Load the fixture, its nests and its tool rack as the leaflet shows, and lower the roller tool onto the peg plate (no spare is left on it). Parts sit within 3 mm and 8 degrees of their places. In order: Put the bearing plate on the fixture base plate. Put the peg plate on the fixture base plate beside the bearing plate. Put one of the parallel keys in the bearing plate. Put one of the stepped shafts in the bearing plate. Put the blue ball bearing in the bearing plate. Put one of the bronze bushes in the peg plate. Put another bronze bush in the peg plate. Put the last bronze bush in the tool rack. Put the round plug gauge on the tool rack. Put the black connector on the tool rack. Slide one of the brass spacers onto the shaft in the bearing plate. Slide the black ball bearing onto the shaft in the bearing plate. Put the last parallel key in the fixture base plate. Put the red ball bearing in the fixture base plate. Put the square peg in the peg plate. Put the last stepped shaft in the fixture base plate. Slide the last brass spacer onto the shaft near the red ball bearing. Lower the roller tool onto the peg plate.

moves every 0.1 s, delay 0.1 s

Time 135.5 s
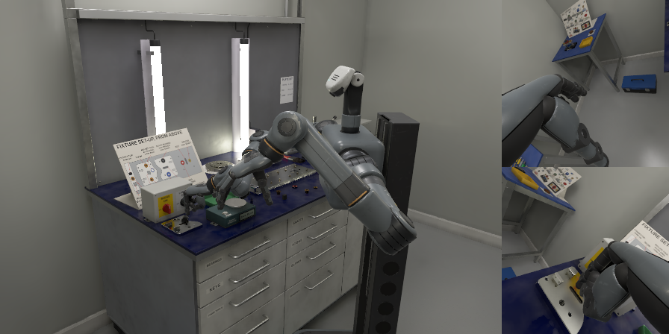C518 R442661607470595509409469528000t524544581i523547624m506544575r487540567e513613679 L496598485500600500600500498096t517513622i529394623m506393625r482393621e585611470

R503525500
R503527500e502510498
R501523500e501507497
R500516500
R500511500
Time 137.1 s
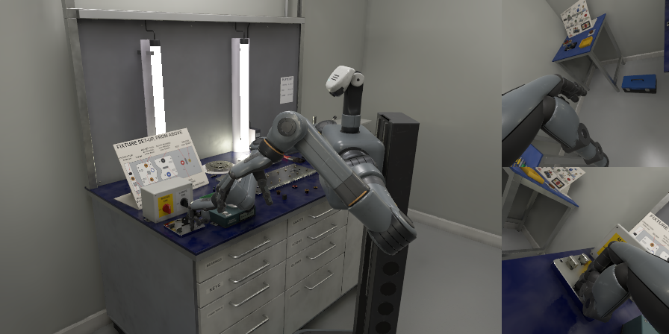C518 R447675603470595509409469528000t524544581i524548624m506544575r487540567e514620676 L496597485500600499600500498096t517513622i529394623m506393625r482393621e585611470

R511504489i500497499
R510503491500500498500
R507498493e498497497
R504491497e497493499
R501475499i500497499e497488503
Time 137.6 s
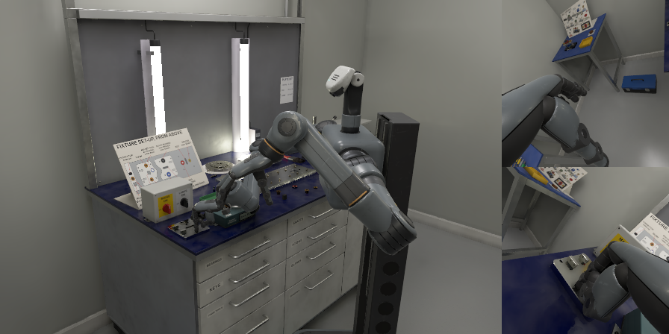C518 R451674598471595509409470528000t524544581i524548624m506544575r487540567e513620673 L496598485500600499600500498096t517513622i529394623m506393625r482393621e585611470

R500464500i500499500e496485503
R500474501501500500500
R500491501
hold
hold
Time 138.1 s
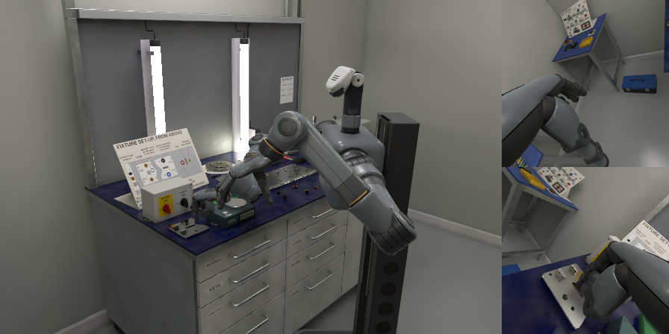C518 R451663598471595510409470528000t524544581i523547624m506544575r487540567e512615674 L496597485500600500600500498096t517513622i529394623m506393625r482393621e585611470

Ri500501500
Rt500501507i501513504m500501505r500500501
Rt497489530i504541504m500513524r500501513
Rt494463541i506566493m500547539r499526541
Rt493433528i507569480m500578529r495562545
Rt496430501i505546478m500575508r492588521
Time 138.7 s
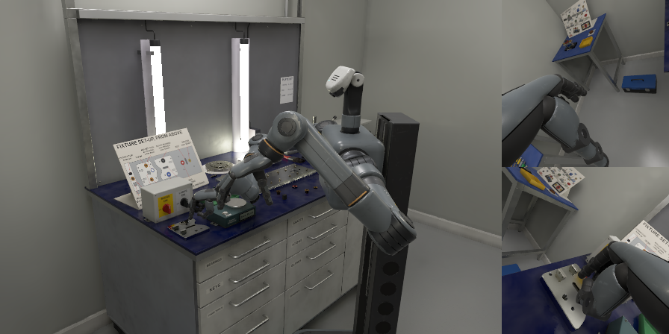C518 R451663598471595510409470528018t521535608i527583629m506556599r487541583e512615674 L496597485500600500600500498096t517513622i529394623m506393625r482393621e585611470

R500499500t499454488i502519487r494569498
Rt500477485i501507494
Rr499510494
hold
hold
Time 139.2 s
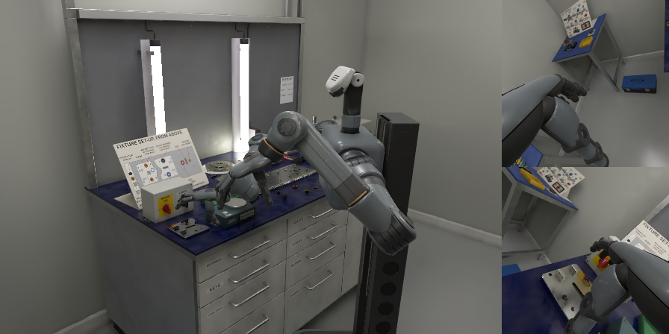C518 R451663598471595510409470528096t517464608i532629607m506630608r480629605e512615674 L496598485500600500600500498096t517513622i529394623m506393625r482393621e585611470

R499499501499502499500t500502501i500498502m500498502r500498502
R497498501499504498500t500506506i499492507m500492507r501492507
R495498502498506497500t500509509
R494497503498508496500t500505504i500498501m500499500r501495504
R492496504497510495500t500501500i500499501m500499501r500499501
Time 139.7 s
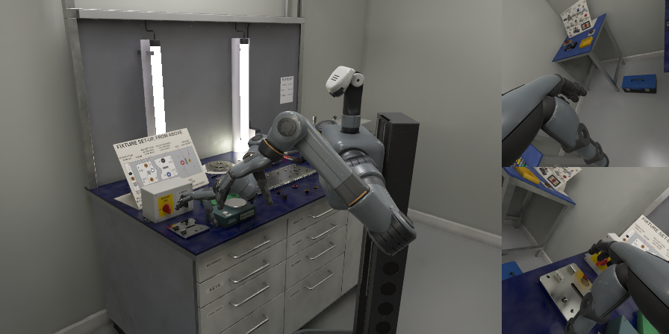C518 R449663599475596509410474535096t517472615i531622613m506624614r480623610e512616672 L496598485500600500600500498096t517513622i529394623m506393625r482393621e585611470

R491495504497511494500t499500500i500497503m500497503r500498502
R491495504496511494500t500508504i500495503m500496502
R491495504496511494500t500500501i500498501m500499501
R491495505496511495500t500501501i500498501m500499500r500499501
R491495505496511495500t500506503i500494503m500497502
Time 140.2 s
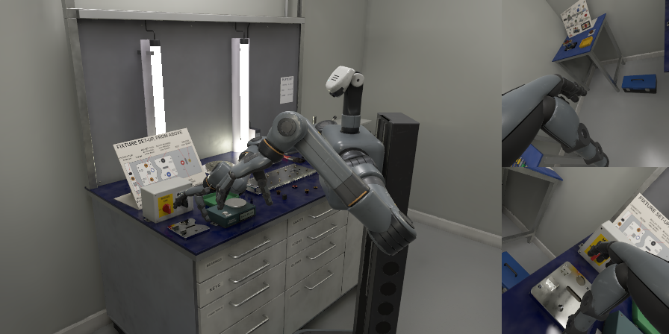C518 R445660601487599506417486555096t517474616i531620614m506622614r481621612e510616668 L496598485500600499600500498096t517513622i529394623m506393625r482393621e585611470

R491495504495511495500t500500499i500501500m500501500
R491496504495511495500t500505502i500498501m500498501e498496492
R492503504496510496500t500496498i500503499m500500501
R494510504497508497500m500499501
R497518502498505499500
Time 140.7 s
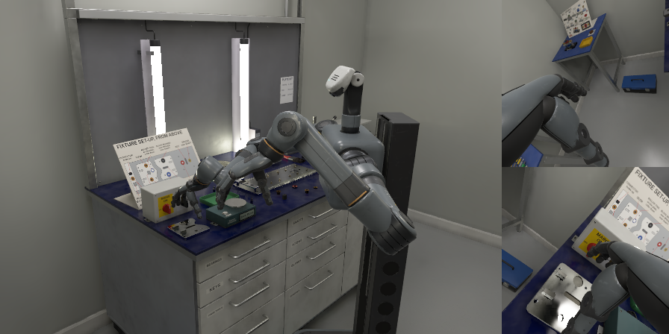C518 R441660603496600500429498571096t517476617i530618616m506620616r481621613e509615663 L496598485500600499600500498096t517513622i529394623m506393625r482393621e585611470

R498519501499502500500
R499513501
hold
hold
hold
hold
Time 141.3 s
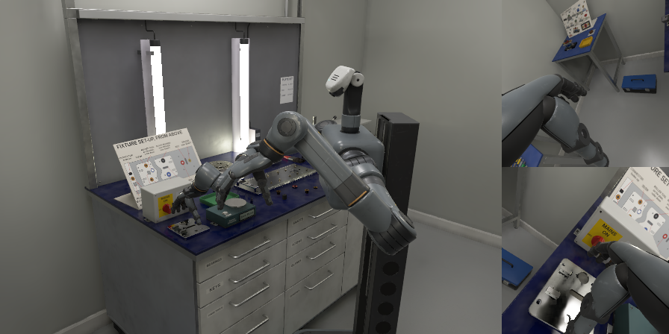C518 R440666604497600498431499573096t517473615i531619615m506621616r481621613e510619662 L496598485500600500600500498096t517513622i529394623m506393625r482393621e585611470

R500516500
R500531500500501500500
R501530500
R500518500
R500509500
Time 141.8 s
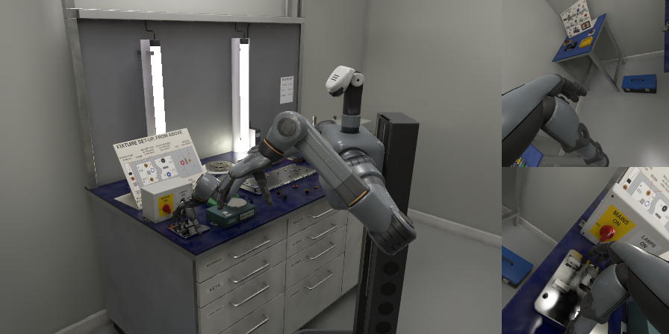C518 R440676604497600498432499573096t517473615i531619615m506621616r481621613e511623660 L496598485500600500600500498096t517513622i529394623m506393625r482393621e585611470

R501504500
hold
hold
hold
R499501501t500505502i499495504m500495504r501494504
R499501501500499500500e499496502
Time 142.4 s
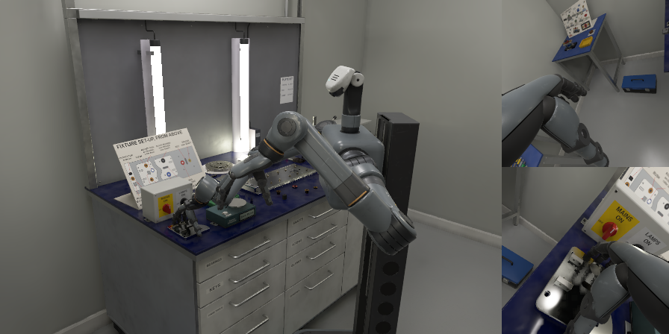C518 R440678604497600498432499573096t517473615i531619615m506620616r481621613e512624660 L496598485500600500600500498096t517513622i529394623m506393625r482393621e585611470

Rt500505502i499494504m500495504r501494504
Rt500499499i499495502m500493503r501494503
Rt500498499i500497501m500492503r501494503
R500502500m500492504r500499500
hold
R501503499m500493504r500501499
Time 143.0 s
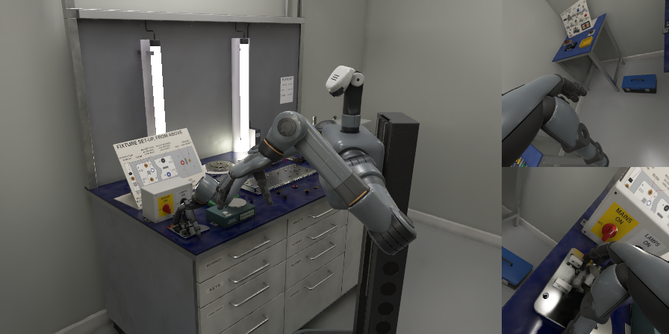C518 R439677604496600499431498572096t517475616i530614619m506616620r481613618e511622660 L496598485500600499600500498096t517513622i529394623m506393625r482393621e585611470

Rm500491503
Rm500490503
hold
Rm500490503
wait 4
Rt500505502i500497501m500494501
Rt500514506i500492503m500491502r500499501
Rt500524507i499487504m500487502r500497501
Rt500525508i499486505
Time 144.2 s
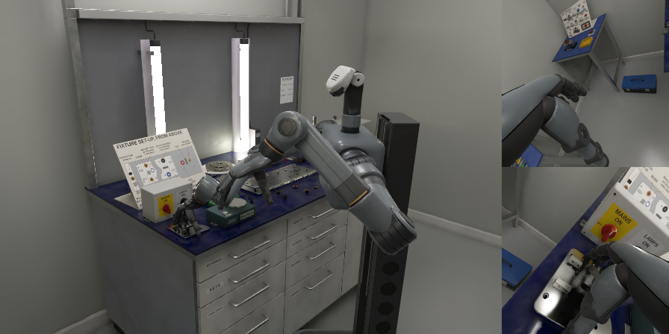C518 R439677604496600500431497572096t517477617i530613619m506614622r481614617e511622660 L496597485500600500600500498096t517513622i529394623m506393625r482393621e585611470

Ri499485505r500496501
Ri499485505m500488503
Ri499485505r500497501
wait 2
R501504500
R501502500
R501500500
R501497500
R500493500
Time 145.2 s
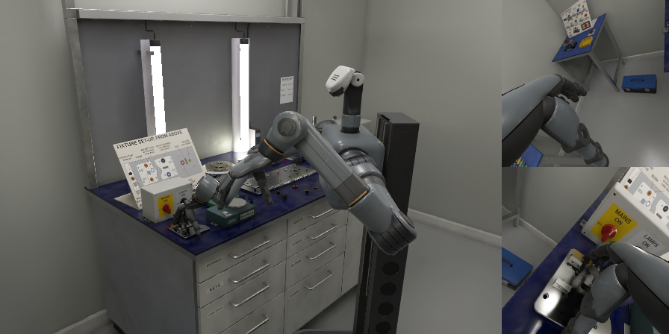C518 R440677604496600499431498572096t516478618i530612620m506613623r481613617e511622660 L496598485500600500600500498096t517513622i529394623m506393625r482393621e585611470

R500489500
R500490500t501523507i499487504
R500494500
hold
hold
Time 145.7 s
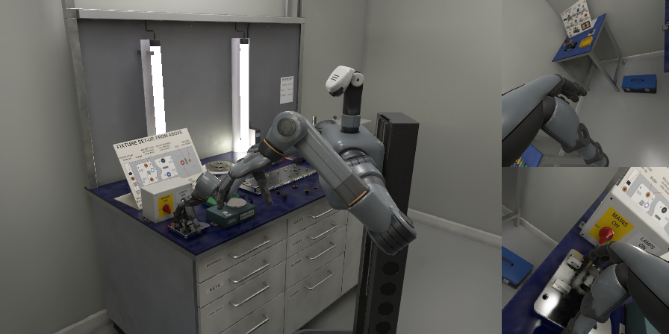C518 R440674604497600498431499572096t516478617i530612620m506612623r481613617e511622661 L496598485500600500600500498096t517513622i529394623m506393625r482393621e585611470

R500502501
R500505501500501500500
R501506500
R501504500
R501502500
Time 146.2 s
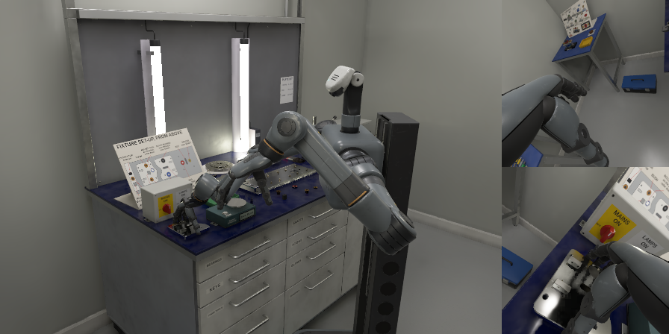C518 R439676604497600498432499573096t517478617i530612620m506612623r481612617e511622660 L496598485500600499600500498096t517513622i529394623m506393625r482393621e585611470

hold
hold
R500501500t501517505i500490503m500492501r500498501
R500501500500499499500t500505502i500497501m500497500r500499500
Rt500499500i500501500m500501500r500501500
Rt500498499i500501499m500501499r500502499
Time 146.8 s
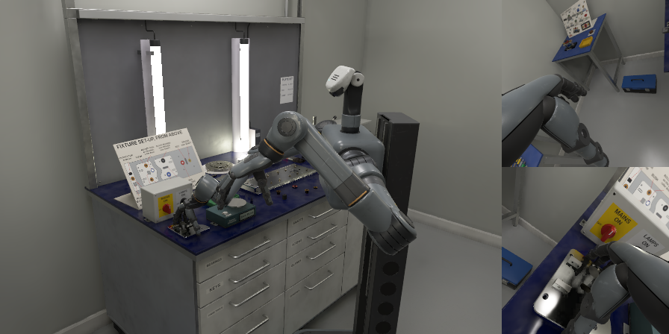C518 R440677604497600499431499573096t517477617i530612620m506612623r481612618e511623660 L496597485500600500600500498096t517513622i529394623m506393625r482393621e585611470

Rt500498499i500501499m500502499r500502498
R500499500t500497498i500502498m500502498r500503498
R500494500t500498498i500504498m500504498r500504497
R501487500t500499499i500504497m500504497r500504497
R501477500t500497499i500504497m500506495r500504498
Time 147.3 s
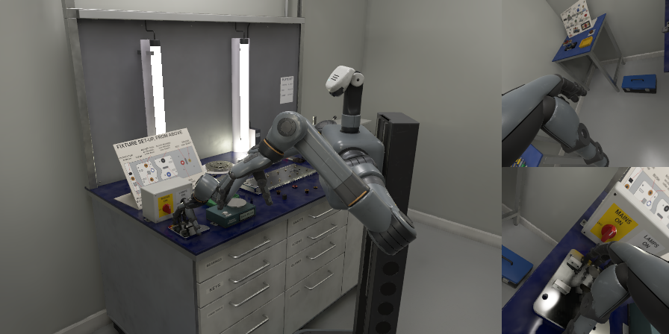C518 R439676604498600499431499573096t517475616i530615618m506615621r481616615e511622660 L496598485500600500600500498096t517513622i529394623m506393625r482393621e585611470

R501470500t500496499
R501478499t500498499m500503498
Re498494501
Rt500500499
hold
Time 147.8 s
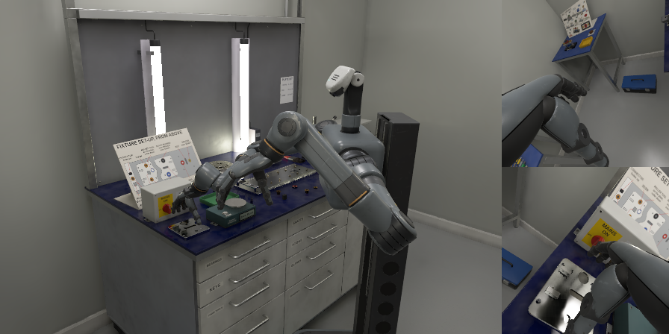C518 R440666604498600499431499573096t517473615i531619615m506621616r481620613e510619661 L496598485500600500600500498096t517513622i529394623m506393625r482393621e585611470

R500503500t500498499
R500516500
R500529501500501501500
R500527501
R500519500
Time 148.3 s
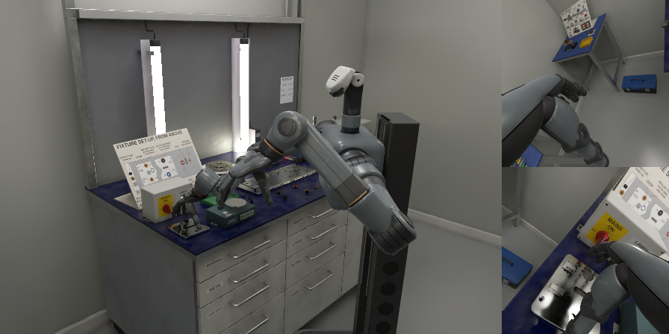C518 R440672604497600499432499573096t517475616i531619615m506621616r481620613e511621661 L496597485500600500600500498096t517513622i529394623m506393625r482393621e585611470

R500509500
R500505500
hold
hold
hold
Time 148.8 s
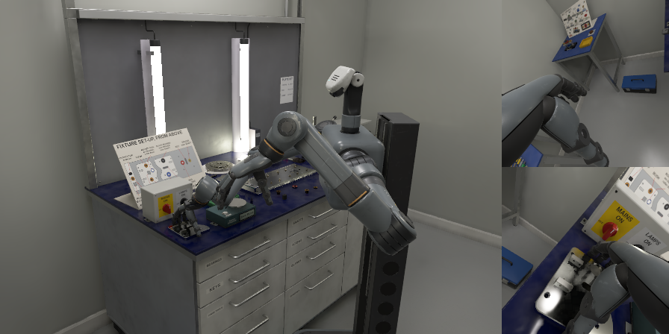C518 R440678604497600499432499573096t517474616i531619615m506621616r481620613e512623660 L496598485500600500600500498096t517513622i529394623m506393625r482393621e585611470

Rt500505502i500496503m500494504r501494504
R501499500
Rm500494504
Rt500498499i499495503m500493503r501495503
R500501501i500500501m500493503r500499500
R500502500499500499500i500501500m500493503
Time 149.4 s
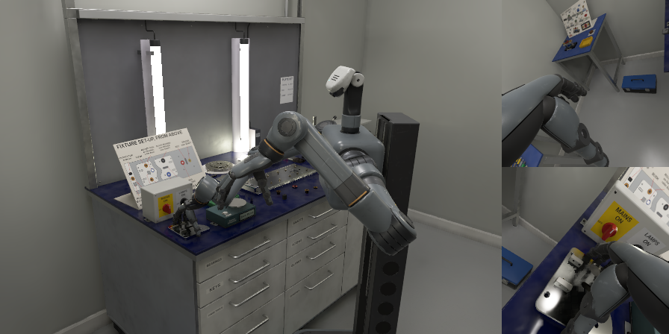C518 R440678604496600499432498573096t517477617i530616618m506616620r481615617e511623660 L496598485500600500600500498096t517513622i529394623m506393625r482393621e585611470

Rm500494503r500501499
R501503499m500493503
Rm500492503
hold
Rm500492503
Rm500491503
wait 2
Rm500491502
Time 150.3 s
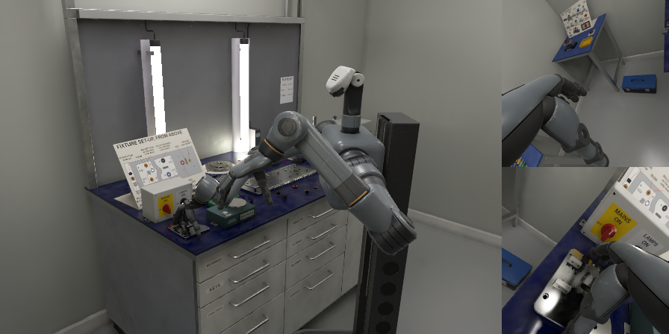C518 R440677604496600500432498573096t517475616i530616618m506613622r481615617e511623660 L496597485500600500600500498096t517513622i529394623m506393625r482393621e585611470

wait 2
Rt500504502i500495502m500495501
Rt499513505i499490504m500492501r500499501
Rt499522507i499485505m500489502r500497501
Rt500525508i499486505m500487503r500496501
Rt500523507r500496501
Rr500498501
Ri499486504m500487502
Ri499486504
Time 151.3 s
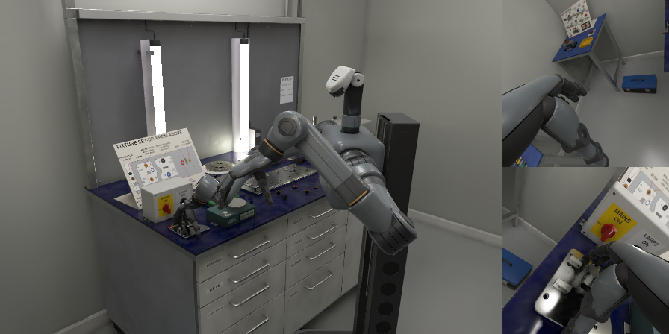C518 R440677604496600499432498573096t517478617i530612620m506613622r481613617e511623660 L496597485500600500600500498096t517513622i529394623m506393625r482393621e585611470

R501503500
R501502500i499487504r500497501
R501500500
R501497500
R501493500
R500489500
R500490500
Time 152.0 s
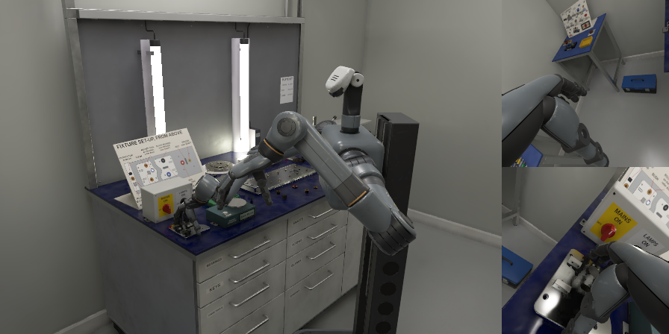C518 R440676604497600498432499573096t517478617i530612620m506612622r481613617e511623660 L496598485500600500600500498096t517513622i529394623m506393625r482393621e585611470

R500494500
R500496500t501522507i499487504r500497501
hold
hold
hold
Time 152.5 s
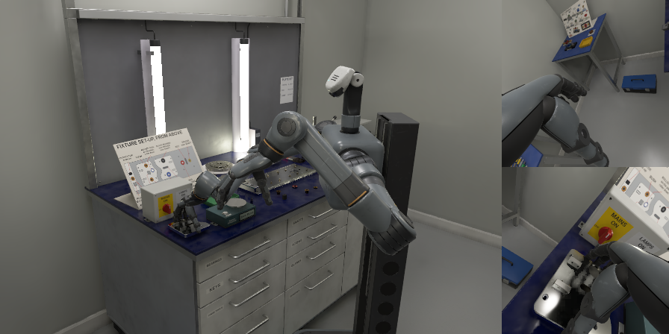C518 R440674604497600498432500573096t517477617i530611620m506611623r481612618e511622661 L496598485500600500600500498096t517513622i529394623m506393625r482393621e585611470

R500503500e500498500
R500507501e500499500
R500506501t502523507i500489504r499498501
R501504500
R501501500500500501500
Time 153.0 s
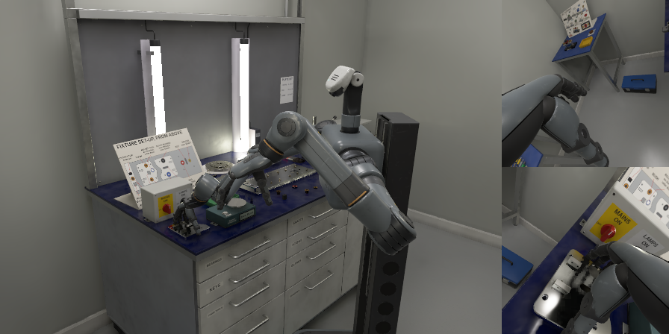C518 R440676604497600498432500573096t517477617i530612620m506611623r481612618e511622661 L496598485500600500600500498096t517513622i529394623m506393625r482393621e585611470

R501500500
hold
hold
R500501500500500499500t500511504i500494502m500494501r500499501
Rt500501500i500500501m500500501r500500501
R500500500500500499500t500499499i500501499m500501499r500501499
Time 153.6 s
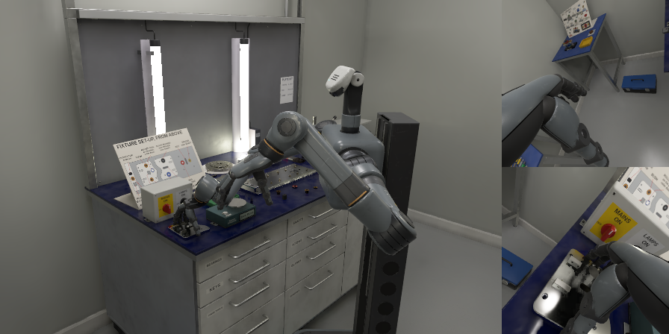C518 R440677604496600499432498573096t518477617i530612620m506612622r481612618e511622660 L496597485500600500600500498096t517513622i529394623m506393625r482393621e585611470

Rt500498500i500501499m500502499r500502498
Ri500501498m500502498r500503498
R500499500t500496498i500503498m500503498r500503498
R500495501t500495496i500503498r500503498
R500488500i500503498m500502498r500502498
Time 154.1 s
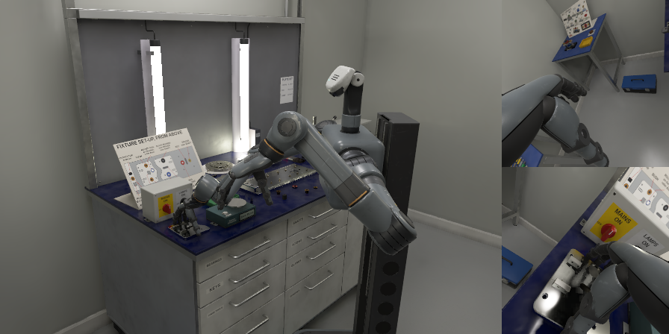C518 R440676604497600499432499573096t518474616i530615618m506615620r481616616e511622660 L496598485500600500600500498096t517513622i529394623m506393625r482393621e585611470

R500477500t499499499i500503497m500505496r500504497
R501470500i500503498
R501478500t499501501
hold
hold
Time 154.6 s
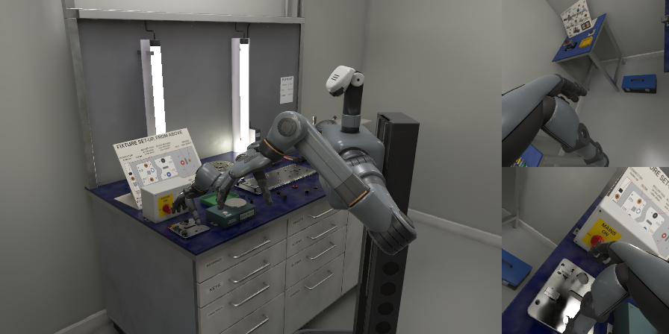C518 R440666604497600499432499573096t517474616i531620615m506621616r481620613e510619661 L496597485500600500600500498096t517513622i529394623m506393625r482393621e585611470

hold
R500516499
R501531498501501501500e503510495
R501530499e503509496
R500519500
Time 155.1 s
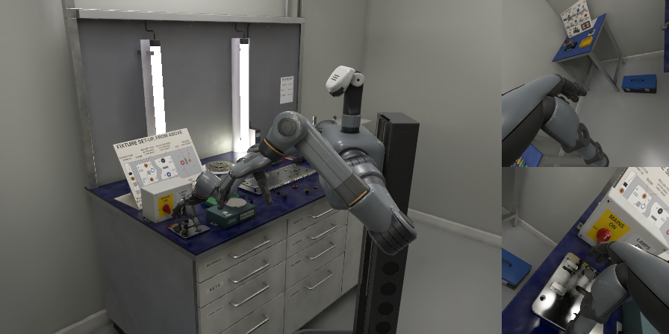C518 R440674603497600500432498574096t517473615i531620615m506621616r481620613e511621660 L496598485500600499600500498096t517513622i529394623m506393625r482393621e585611470

R500510500
R501504500
hold
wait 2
Rt500505502i499495504m500495504r500496503
hold
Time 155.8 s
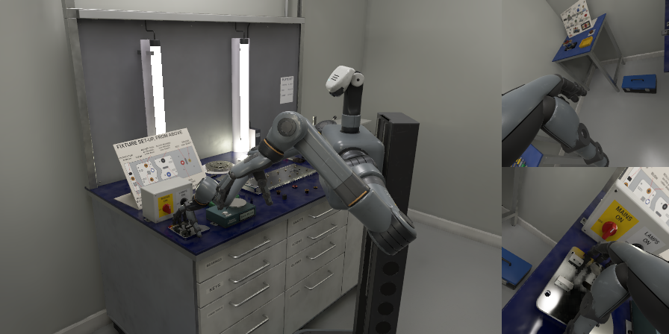C518 R440678603496600500432498574096t517473615i531620615m506621616r481620613e511623659 L496598485500600500600500498096t517513622i529394623m506393625r482393621e585611470

R500500501t500505502i499494504m500494504r500496503
R500501500t500499499m500493503r500496503
R500502500m500493503r500495503
Rm500493503r501495503
Rm500493503r500499500
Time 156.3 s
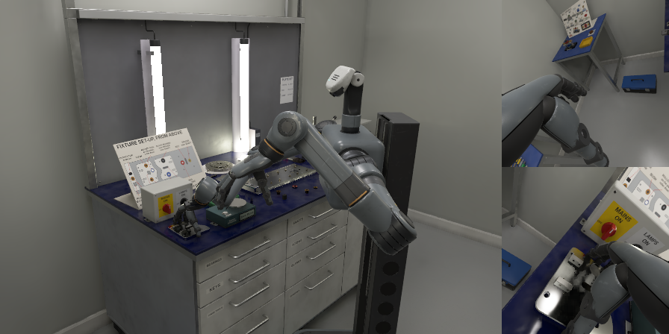C518 R440678604496600500432497574096t517477616i530615619m506616620r481614617e511623659 L496597485500600500600500498096t517513622i529394623m506393625r482393621e585611470

Ri500499500m500493503
R501504499m500492503
R501504500498500499500
Rr500501500
Rm500491504
hold
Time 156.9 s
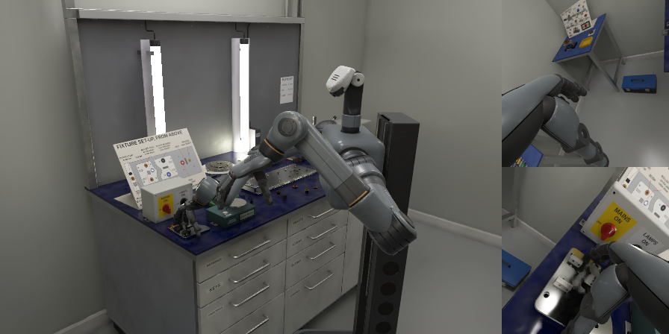C518 R440678604495600500432496573096t518477616i530615618m506616622r481615617e511623659 L496597485500600500600500498096t517513622i529394623m506393625r482393621e585611470

R500504499m500491503r500499500
Rm500489503
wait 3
Rm500490502
hold
Rm500494501
Rt499509503i500495502m500493501
Rt499519506i499490504m500490502r500498501
Rt500526507i499485505m500486503r500497501
Ri499486505r500496501
Ri499485505m500486503r500496502
R501504500i499485505
Ri499485505r500496501
R501503500i499485505r500495502
R501502500
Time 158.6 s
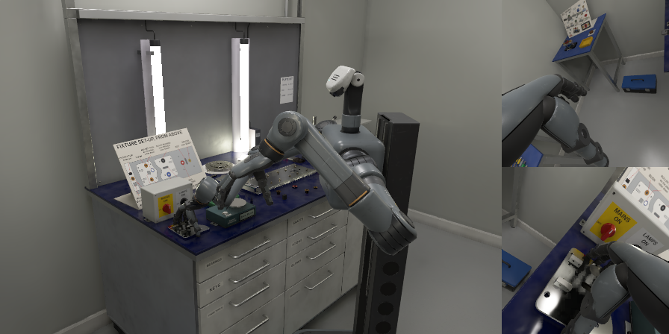C518 R440677604495600500432497574096t517480617i530614619m506614622r481614617e511623659 L496598485500600500600500498096t517513622i529394623m506393625r482393621e585611470

R501500500
R501497500
R500492500
R500489500
R500490500
R500494500
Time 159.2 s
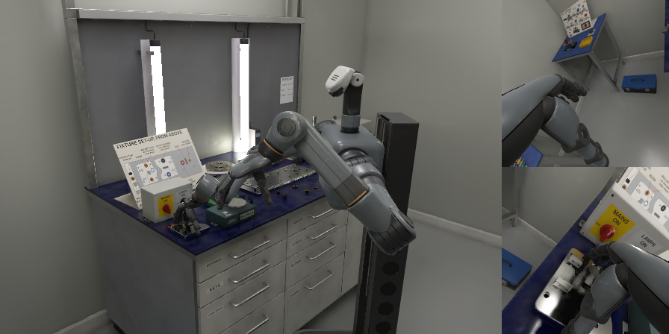C518 R440675604496600499432498574096t517479617i530613619m506613622r481614617e511622660 L496598485500600500600500498096t517513622i529394623m506393625r482393621e585611470

R500496500
hold
R501497500
R503489503500498500500
R505480507500495500500
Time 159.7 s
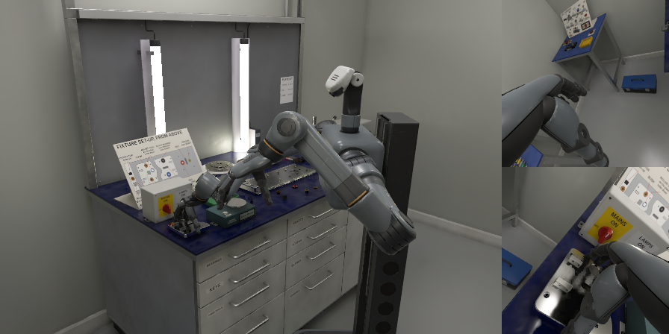C518 R440674604497600499432498574096t517479617i530613619m506613622r481614617e511622660 L496598485500600500600500498096t517513622i529394623m506393625r482393621e585611470

R507472512500493500500t501523506i499486504e500488524
R511467517500490500500e502486531
R514464522500487500500e506485539
R517466527500484500500e511486544
R519477530500482500500e517489547
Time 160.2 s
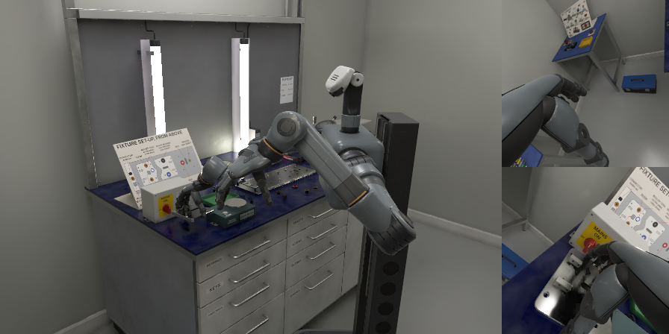C518 R445660611497600498422498562096t518479617i530613619m506613622r481613617e512616674 L496598485500600500600500498096t517513622i529394623m506393625r482393621e585611470

R520489531500481500500e523492548
R521496531500481500500e528493547
R520498531500481500500e531491544
R520499530500481500500
R521499530500481499500
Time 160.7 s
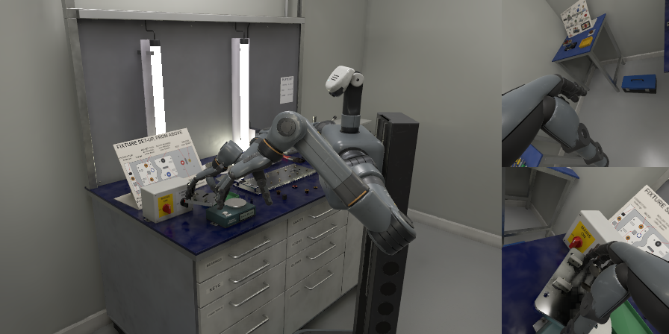C518 R455654627497600497405498532096t518479617i530613619m506613622r481613617e526612699 L496598485500600500600500498096t517513622i529394623m506393625r482393621e585611470

R521499530500481499500
R520499530500482500500
R520499531500482500500
R520499530500481500500
R520499530500481500500e543466517
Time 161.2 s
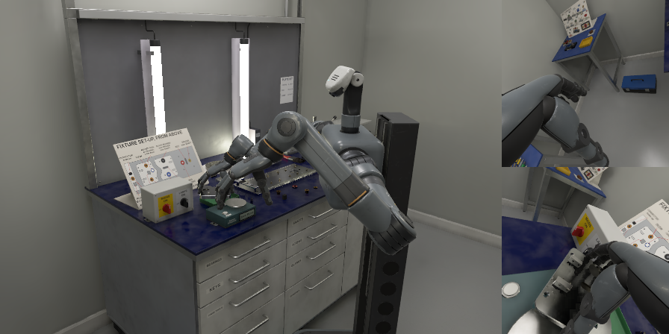C518 R467654643499600497400499497096t518479617i530613619m506613622r481613617e547603718 L496598485500600500600500498096t517513622i529394623m506393625r482393621e585611470

R520500530500482500500e542462512
R520500531500482499500
R520500530500481499500
R519500530500481500500t499523506i500487505m500486503r500496501
R519500530500482500500
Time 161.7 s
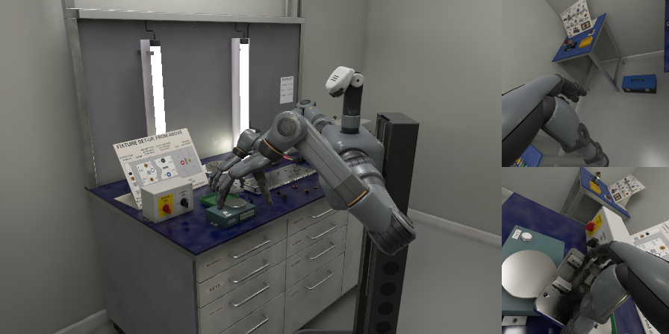C518 R478655659500600497408499461096t518479617i530613619m506613622r481613617e569584723 L496598485500600500600500498096t517513622i529394623m506393625r482393621e584611470

R520500531500482499500
R520499531500482499500i500487504r499497501
R519499530500481499500
R520500529500481499500
R520501529499481499500
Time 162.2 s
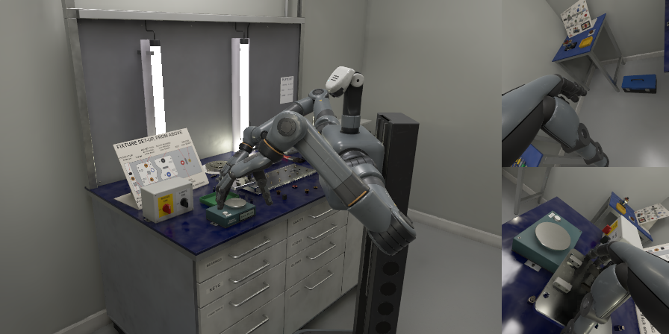C518 R488655675501600498426499432096t517479617i530613619m506613623r481613617e581572720 L496598485500600500600500498096t517513622i529394623m506393625r482393621e584611470

R520501530499481499500
R520502529499481499500
R520502529500481499500
R520502530500480499500
R520503530500480499500
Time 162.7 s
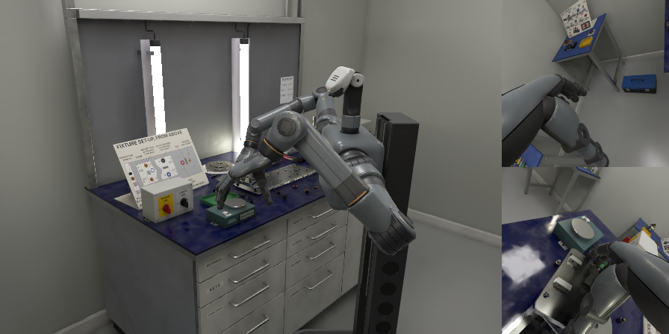C518 R499657691502600498454499411096t517479617i530613619m506613623r481613617e585570719 L496597486500600500600500498096t517513622i529394623m506393625r482393621e584611470

R520504529500481499500
R520504530500481499500t500523506i500487504r499497501
R520503530500481499500i500487504r499497501
R521503530500481498500i500487504r499497501
R521503530500481498500i500487504r499497501
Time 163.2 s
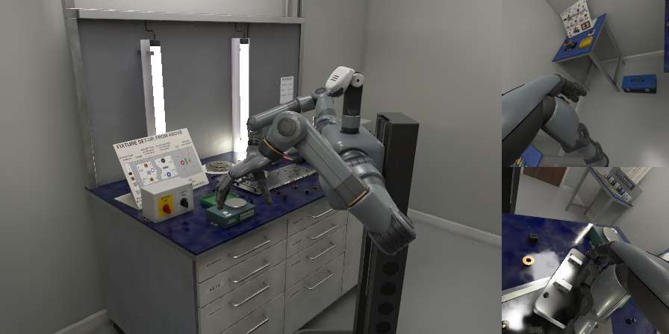C518 R510659707502600499488499401096t517479617i530613619m506613623r481613617e584571720 L496597486500600500600500498096t517513622i529394623m506393625r482393621e584611470

R521504530500481499500i500487504r499497501
R520504529500481499500i500487504r499497501
R520503529500481499500i500487504r499497501
R521503530501481499500i500487504r499497501
R521504530501481499500i500487504r499497501
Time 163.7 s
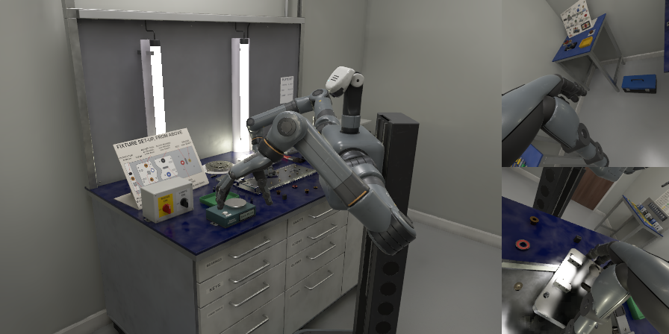C518 R521661723503600499524499403096t517479617i530613619m506613623r481613617e582574721 L496597486500600499600500498096t517513622i529394623m506393625r482393621e584611470

R521504530500481499500i500487504r499497501
R520504530500481499500i500487504r499497501
R520504530501481500500i500487504r499497501
R520504528501482500500i500487504r499497501
R517506523501485500500i500487504r499497501
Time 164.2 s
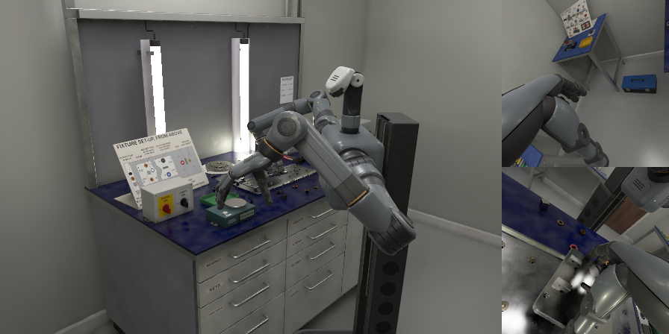C518 R532664740503600501556499417096t517479617i530613619m506613623r481613617e581575721 L496597486500600499600500498096t517513622i529394623m506393625r482393621e584611470

R513508517501489499500i500488504r499497501
R507506510501494499500t500522506i500488504r499497501
Ri500487504r499497501
Ri500487504r499497501
R500498499500500500500i500488504r499497501
